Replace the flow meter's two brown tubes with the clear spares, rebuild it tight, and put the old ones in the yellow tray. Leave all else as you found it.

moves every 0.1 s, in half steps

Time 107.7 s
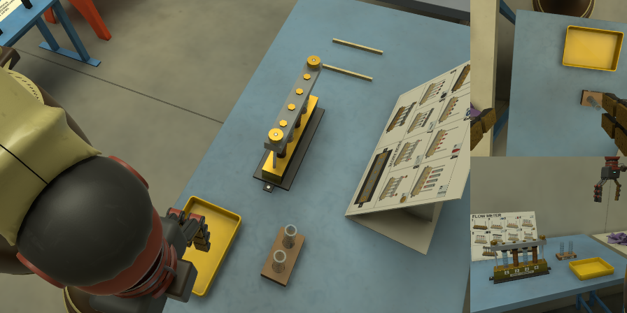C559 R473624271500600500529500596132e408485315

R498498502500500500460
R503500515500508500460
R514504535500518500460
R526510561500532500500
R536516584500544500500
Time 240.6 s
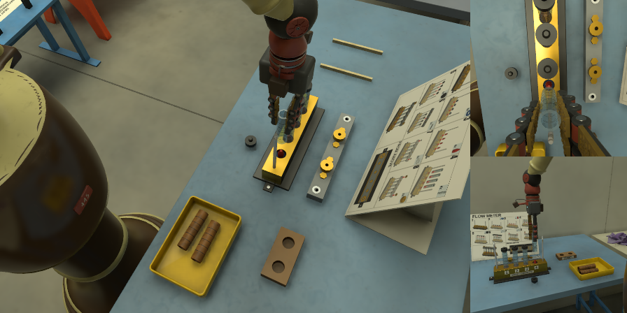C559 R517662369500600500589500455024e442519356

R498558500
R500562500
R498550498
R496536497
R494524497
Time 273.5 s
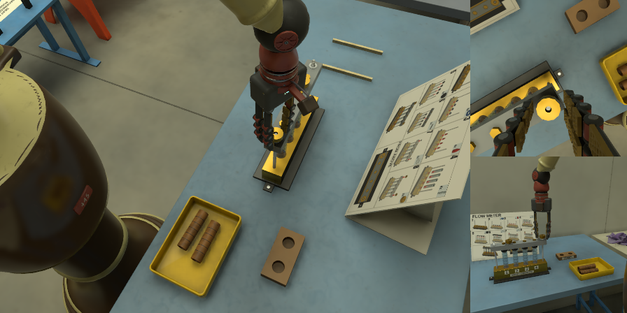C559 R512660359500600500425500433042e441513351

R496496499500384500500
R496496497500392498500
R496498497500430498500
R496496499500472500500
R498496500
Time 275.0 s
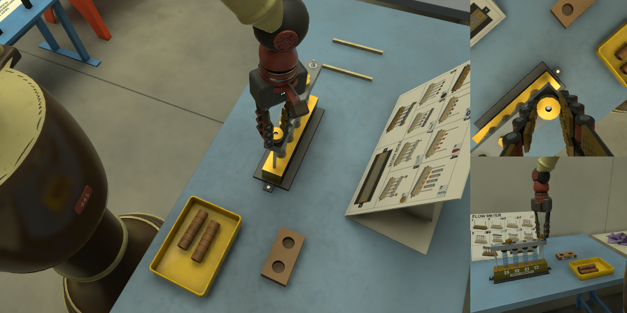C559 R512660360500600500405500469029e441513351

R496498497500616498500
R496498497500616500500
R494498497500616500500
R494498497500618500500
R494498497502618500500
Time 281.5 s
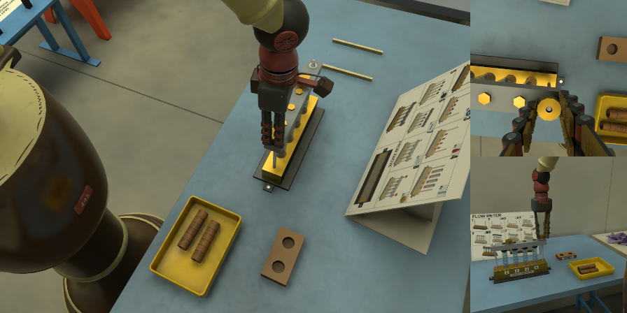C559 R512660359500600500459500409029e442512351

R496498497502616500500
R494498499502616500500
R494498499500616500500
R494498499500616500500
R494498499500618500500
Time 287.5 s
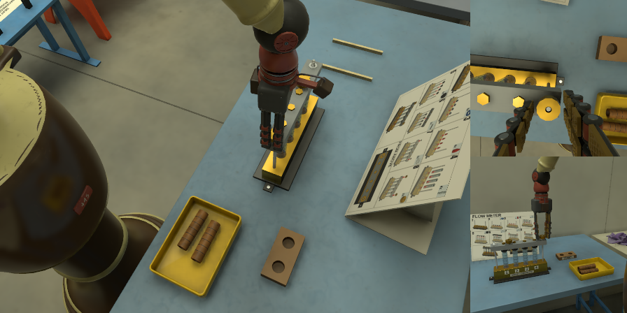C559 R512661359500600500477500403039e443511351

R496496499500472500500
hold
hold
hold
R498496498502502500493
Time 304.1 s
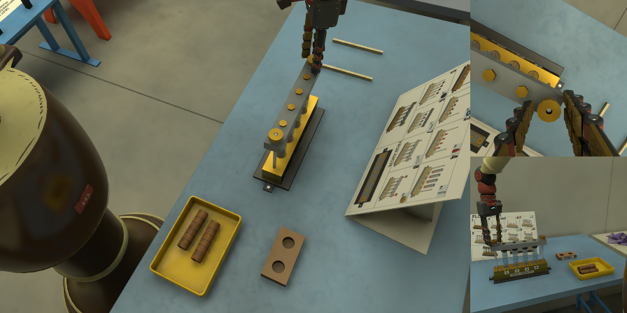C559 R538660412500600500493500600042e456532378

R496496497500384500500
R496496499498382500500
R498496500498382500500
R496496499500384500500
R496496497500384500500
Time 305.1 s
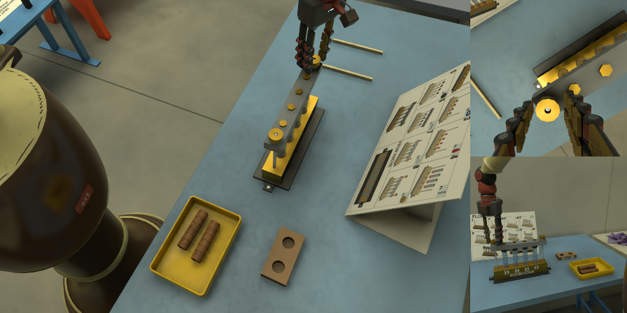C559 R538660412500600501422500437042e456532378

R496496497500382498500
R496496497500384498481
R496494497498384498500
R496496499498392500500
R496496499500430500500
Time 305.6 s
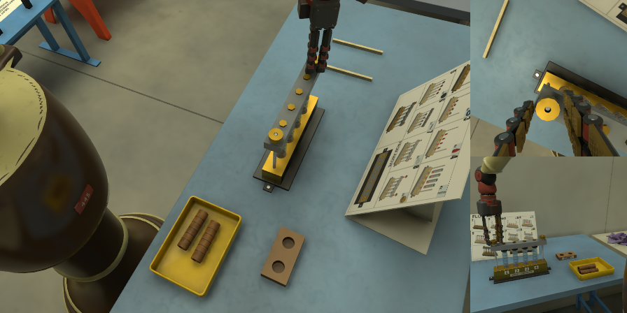C559 R538660412500600500511500401039e456531378

R498496500500472500500
hold
hold
hold
R497496495500500500492
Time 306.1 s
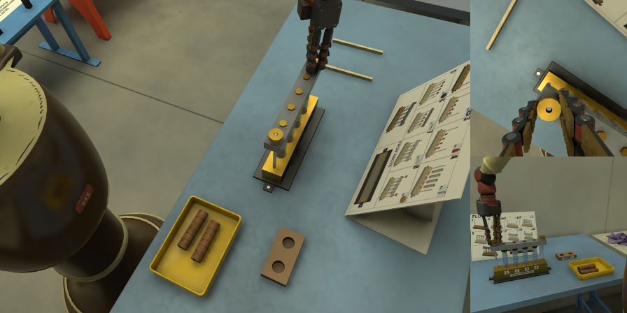C559 R538661412500600500516500401030e456532378

hold
hold
R497496495500548500500
R497496495500594500500
R497496495500616500500
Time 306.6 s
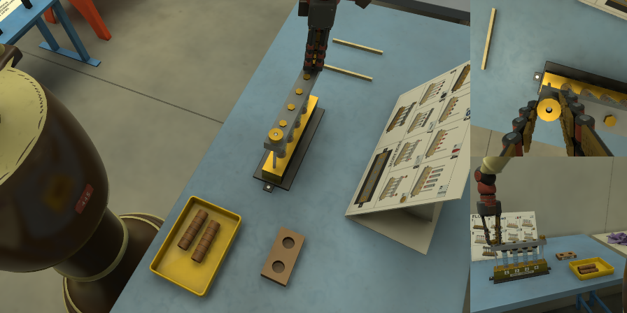C559 R538661412500600500475500403029e456532378

R497496495500618500500
R497496495500618500500
R497496495502618500500
R495496495502618500500
R495496495500620500500
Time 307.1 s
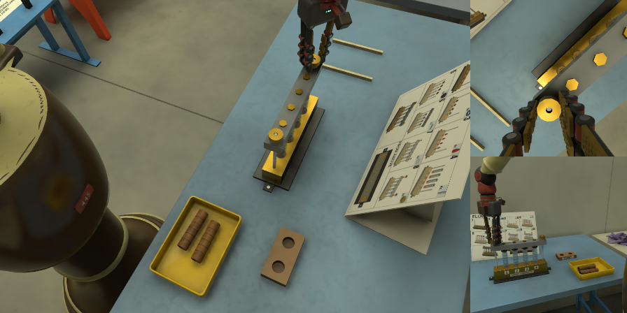C559 R539661412500600501404500472029e457531378

R495496495500620500500
R495496495500618500500
R495496495500618500500
R495496495500618500500
R493496495500618500500
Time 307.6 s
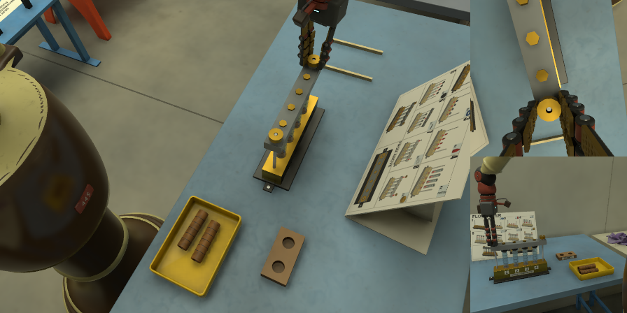C559 R539661412501600500427500569029e456531378

R492496497500618500500
R492496497500620502500
R494496497500620502500
R494496497502618500500
R494496497502618500500
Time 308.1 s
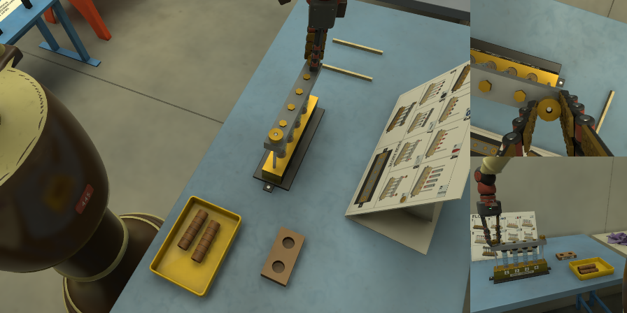C559 R539661412500600500523500597029e456531379

R494496497502618500500
R494496499502618500500
R494496499500618500500
R496496499502618500500
R496496499502618500500
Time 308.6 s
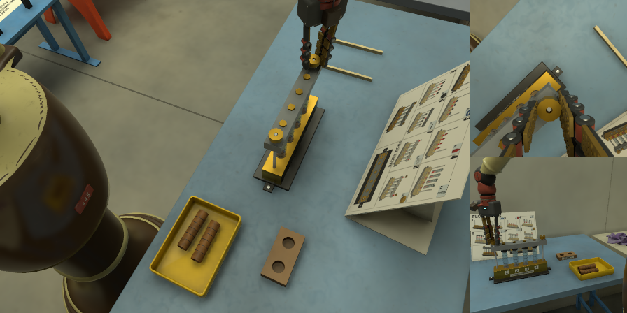C559 R538661412500600500596500528029e457532379

R496496497502616500500
R496496497500616500500
R496496497500616500500
R496496497500618500500
R496496497500610500514
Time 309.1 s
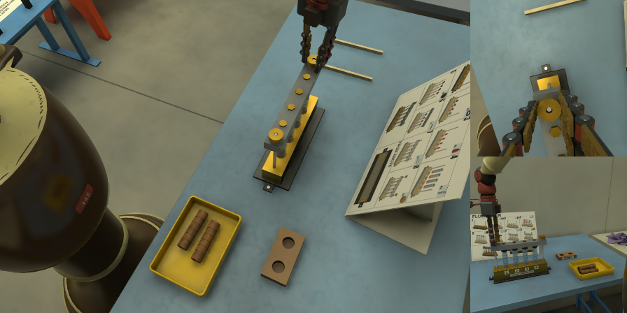C559 R538661412500600500580500439029e457532378

R496496497500570500513
R496496497500528500500
hold
hold
hold
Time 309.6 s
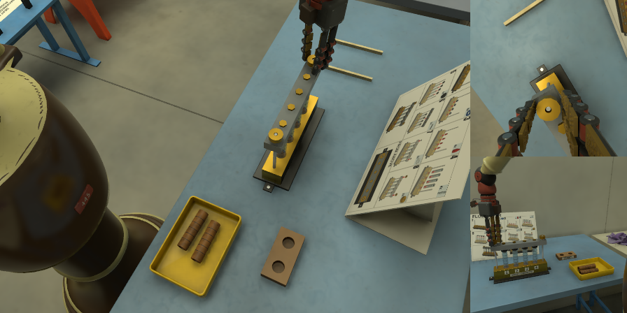C559 R538661412500600500557500418040e457532378

hold
hold
R496496499500492500500
R496496497500454500500
R496494497500412500500
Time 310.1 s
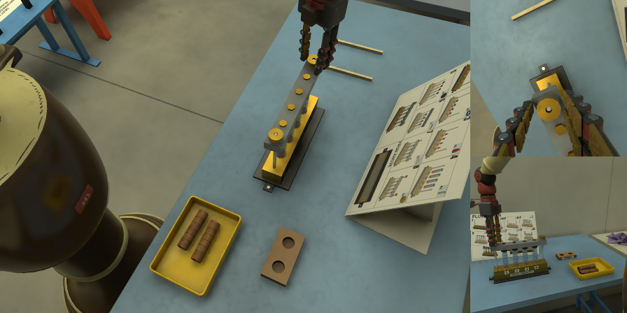C559 R538661412499600500573500431042e457532379

R498494498500388500500
R498496500500382500500
R496498499500382500500
R496496499500384500500
R496494497500384500500
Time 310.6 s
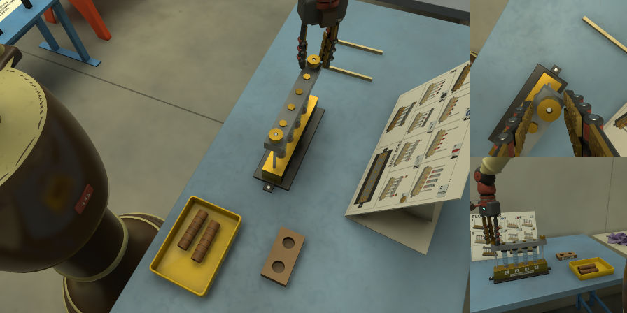C559 R538661412499600499598501518042e457532379

R496494497500384500500
R496496497500384500500
R496496497500384500500
R496496497500382500500
R496496499500382500500
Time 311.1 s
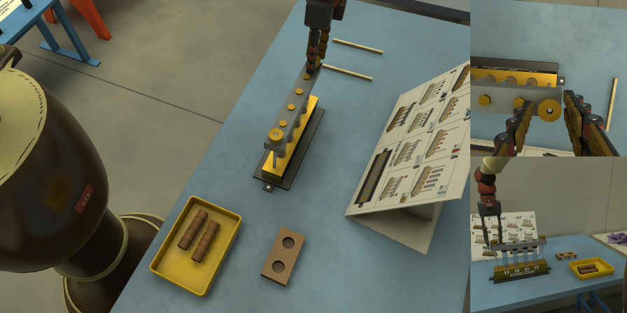C559 R538661412500600499534501594042e457531379

R498496500500384500500
R498496500500384500500
R496496497500384498500
R496496497500384498500
R496496497500384500500
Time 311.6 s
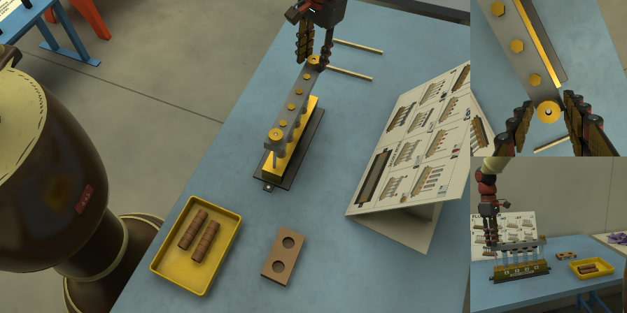C559 R538661412500600500436500577042e457531378

R498494500500384500500
R498496500500384500500
R498496498500382498500
R496496497500382498500
R496496497498384498500
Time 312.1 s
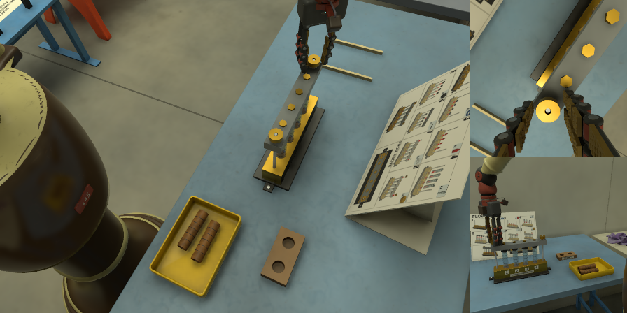C559 R538661412500600501404500473042e457531378

R496496499498384500500
R498496498500384500500
R498500498500384500500
R498496498500384498481
R496494499500382498500
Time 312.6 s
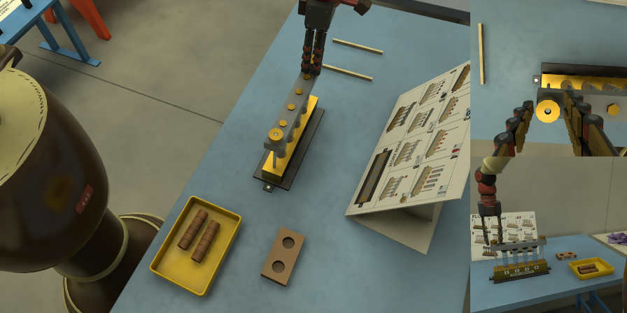C559 R539661412500600500474500403042e457531378

R494494499500390500500
R496494499500430500500
R498498498500472500500
hold
R496496497
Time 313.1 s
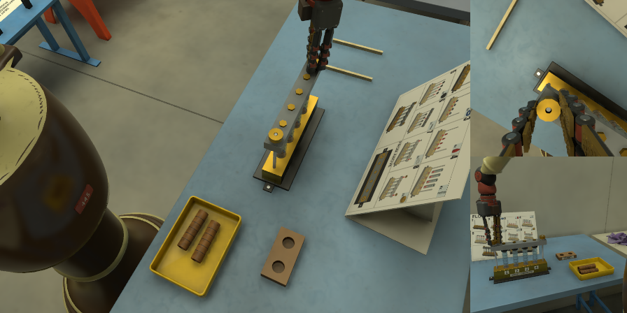C559 R538661412500600500517500401030e457531378

hold
hold
R494496497500546500493
R494496497500594500500
R496496497500616500500
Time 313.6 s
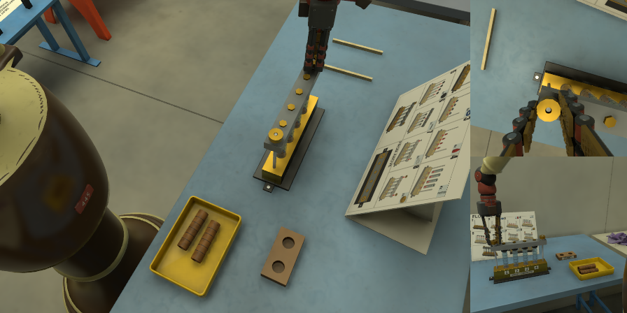C559 R538661412500600500475500403029e457531378

R496496497500618500500
R496496497500618500500
R496496497502618500500
R496496497502618500500
R496496497500618500500
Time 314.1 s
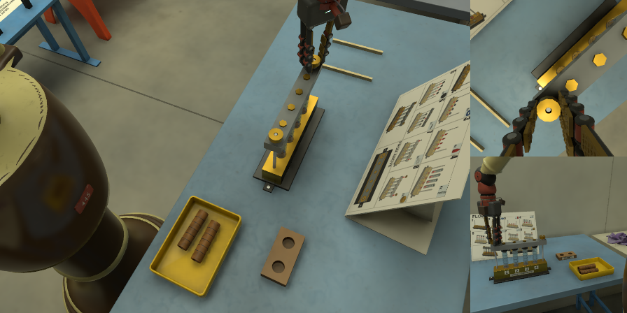C559 R539661412500600500407500462029e457531378

R496496497500618500500
R494496497500618500500
R494496497500618500500
R494496497500618500500
R494496497502618500500
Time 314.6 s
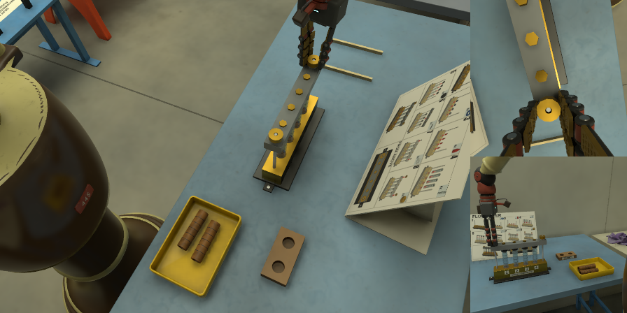C559 R539661412500600500428500569029e457531379

R494496497502618500500
R494496497500618500500
R494496497500618500500
R494496497502618500500
R494496497502618500500
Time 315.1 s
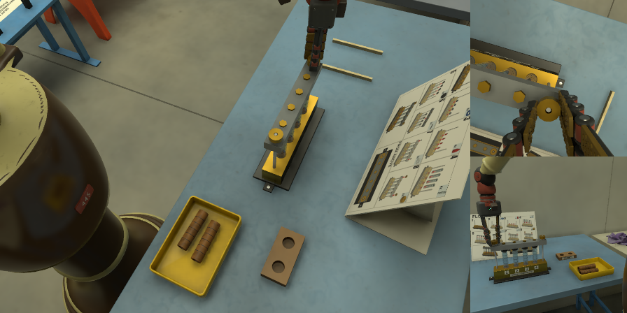C559 R539661412500600499523501597029e457531379

R494496497502618500500
R494496497502618500500
R494496497502618500500
R494496497500618500500
R494496497500618500500
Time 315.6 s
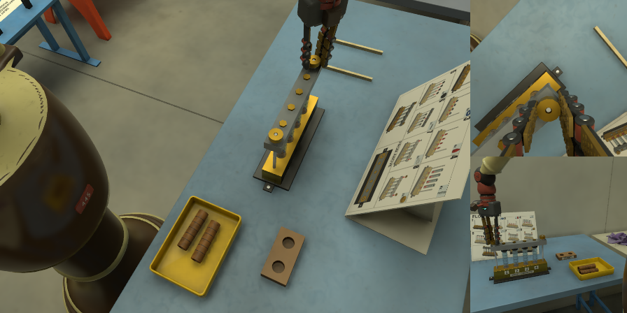C559 R539661412500600500596501529029e457531379

R494496497500618500500
R494496497500618500500
R494496497500618500500
R494496497500618500500
R494496497500610500514
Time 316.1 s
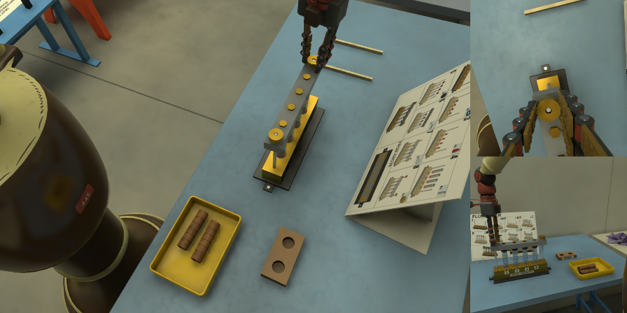C559 R539661412499600500580500440029e457531379

R494496497500572500513
R494496497500530500500
hold
hold
hold
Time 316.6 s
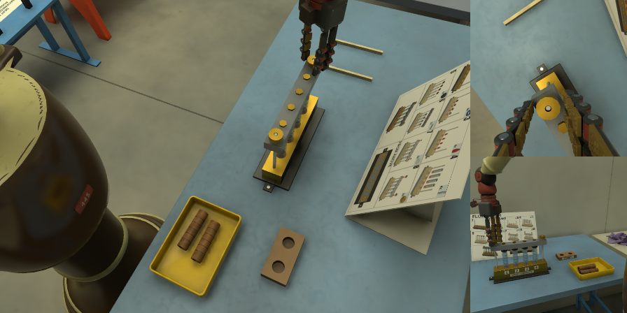C559 R538661411499600500556500417042e457531379

R498498500500492498500
R498496500500454498500
R498494500500412500500
R498494500500388500500
R496496497500384500500
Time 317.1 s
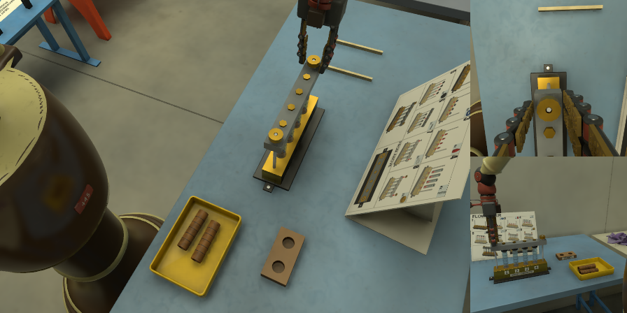C559 R538661412500600500594500466042e457531379

R496496497500382500500
R496496497500382500500
R496496497500384500500
R496496497500384500500
R498496500500384500500
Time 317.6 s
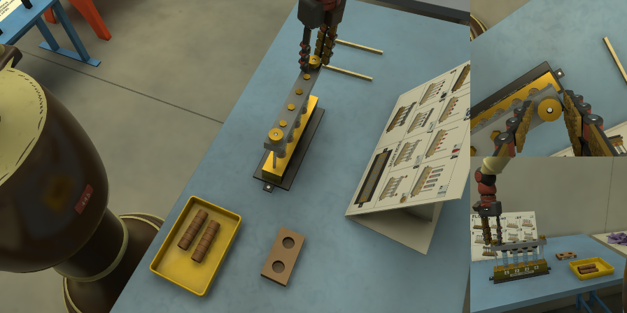C559 R538661412500600500577500564042e457531379

R498496500500384500500
R496496499500384500500
R496494497500382498500
R496494497500382498500
R496496497498384500500
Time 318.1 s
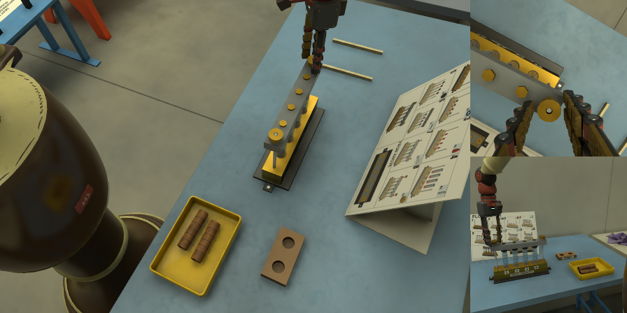C559 R538661412500600500493500600042e457531379

R496498497498384500500
R498496500500384500500
R498496500500384500500
R498496500500384500500
R496496497500384498500
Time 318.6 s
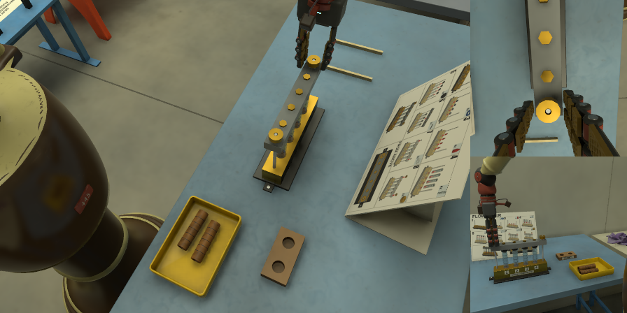C559 R538661412500600500411500545042e457531379

R496494497500384498500
R496494497500382500500
R496496499498382500500
R498498500500384500500
R498496498500384498500
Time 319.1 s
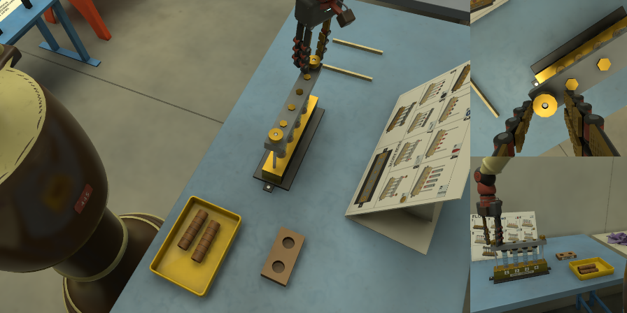C559 R536661413499600500422499438043e457531379

R510496492501382496500
R506506491500382500481
R500500498500382500500
R496494501500390498500
R490498500500428498500
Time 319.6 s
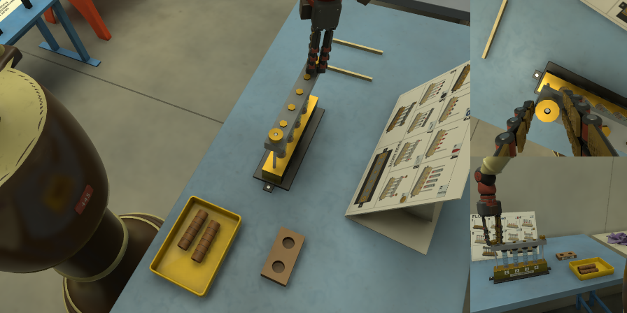C559 R539661411499600500503500400040e457532379

hold
hold
R497498495500500500500
hold
R496496497500500500492
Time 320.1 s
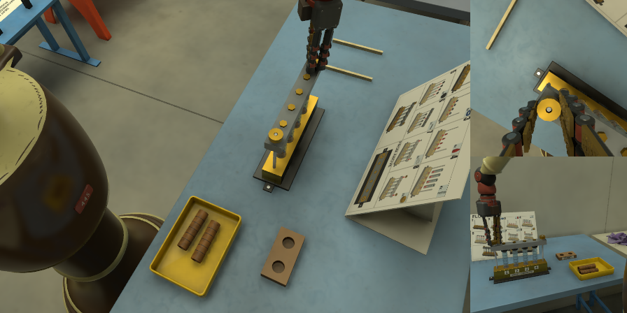C559 R538661412499600500516500401029e457531379

hold
hold
R497496495500548500500
R497498495500596500500
R497498495500618500500
R497498495500618500500
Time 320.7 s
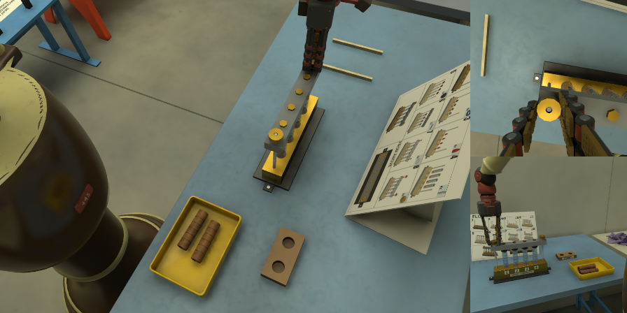C559 R538661412500600500465500406029e457531379

R497498495500618500500
R495498495500620500500
R495498495500620500500
R495498495500620500500
R495498495500620500500
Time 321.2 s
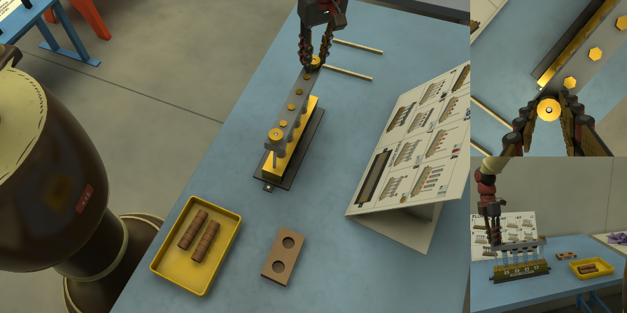C559 R539661412500600500402500482029e457531379

R495498495500620500500
R495498495500620500500
R495498495500620500500
R494498497500618500500
R494498497500618500500
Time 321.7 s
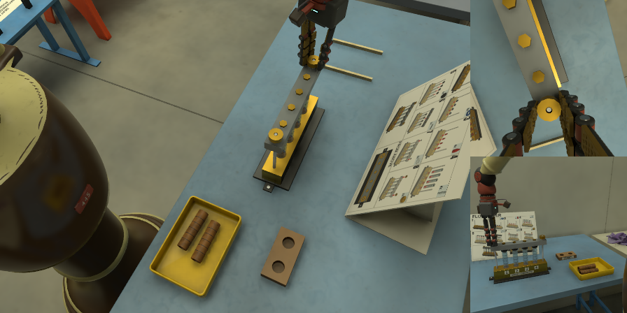C559 R539661412500600500428500569029e457531379

R494498497500620500500
R494498497502620500500
R494498497502620500500
R494498497502620500500
R494498497500620500500
